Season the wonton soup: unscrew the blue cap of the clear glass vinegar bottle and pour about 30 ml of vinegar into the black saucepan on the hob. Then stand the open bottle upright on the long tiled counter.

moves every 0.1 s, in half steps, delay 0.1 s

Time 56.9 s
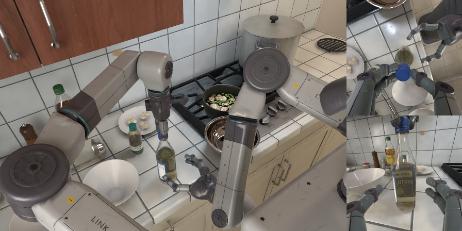C541 R490676386429512569570500572085t500448646i512550647m488550647e551587387 L482644394500600500517500401021t500519644i512482646m488480646e440589311

R473506531t500511500i500491500m500491500
R487500518t500501500i500499500m500499500
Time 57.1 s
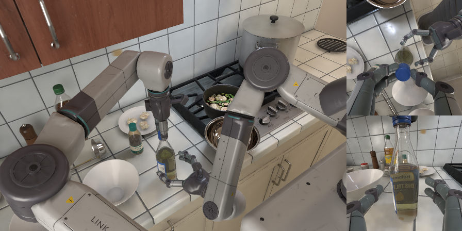C541 R486677390429512570570500571082t500449646i512548647m488548647e552589391 L482644394500600500517500401021t500519644i512482646m488480646e440589311

R497496505i500502500m500502500
hold
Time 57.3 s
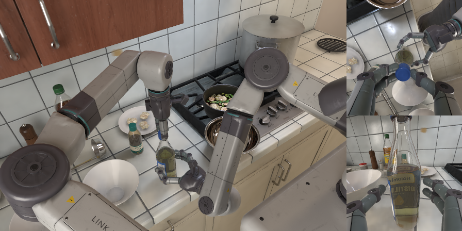C541 R485678392429512569570500572078t500452646i512546647m488546647e553589391 L483644394500600500517500401021t500519644i512482646m488480646e440589311

R504498497
hold
